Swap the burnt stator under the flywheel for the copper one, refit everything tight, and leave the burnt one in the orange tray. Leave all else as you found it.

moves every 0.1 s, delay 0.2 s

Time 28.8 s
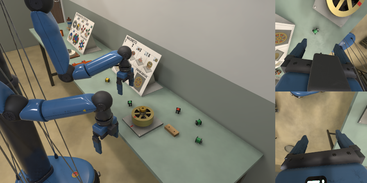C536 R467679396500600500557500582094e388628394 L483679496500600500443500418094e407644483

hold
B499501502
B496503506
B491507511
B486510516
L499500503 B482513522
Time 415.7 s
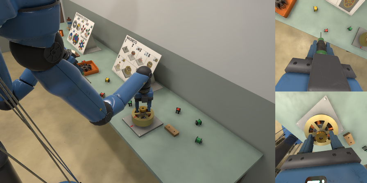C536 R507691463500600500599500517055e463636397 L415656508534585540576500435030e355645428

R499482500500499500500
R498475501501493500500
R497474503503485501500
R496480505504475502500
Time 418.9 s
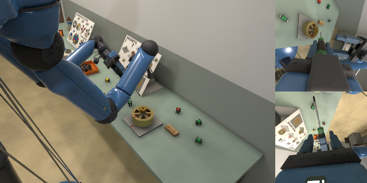C536 R489643477463581544435511425055e468634397 L482649486564563455542423452030e388636460

R499500500
R499501500
R497507503
R495513507
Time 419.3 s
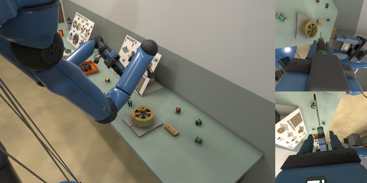C536 R489642477463582544436512424055e468634397 L482649486564562454541422453030e389636461

R492516510
R491518510
R492518509
R493515508
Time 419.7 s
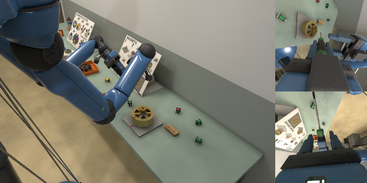C536 R486648481462582544436512424055e466635397 L483649485564562455542422453030e389636461

R496508505
R499502501
hold
R500499499500500500460
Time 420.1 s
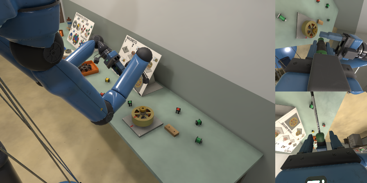C536 R484654484463582544436512424055e464635397 L483649486564562454541422453030e389636461

R500499500500500500460
R500499500500500500460
hold
R500500500501500500461
hold
R499500499500500500500
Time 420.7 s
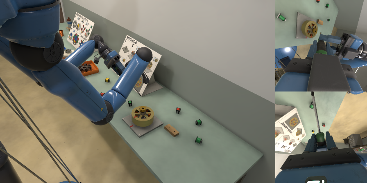C536 R484654484463582544436512424028e464635397 L482649485564562454541422453030e389636461

hold
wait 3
L501499500500499500538
hold
hold
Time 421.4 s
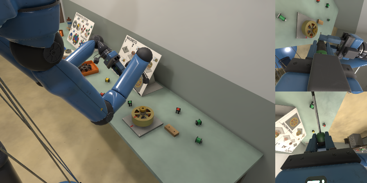C536 R484654484463581544435512425027e464635397 L482649485564562454541422452030e388636460

hold
L500500499
hold
hold
